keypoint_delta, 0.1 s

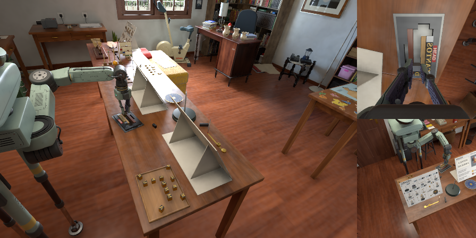R -293 677 962, 0 100 0, -78 0 -63, 17. Base. Camera 746, 4 60 80, 100 -6 0

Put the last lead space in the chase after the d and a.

R500503500497501497504501503 B500500500
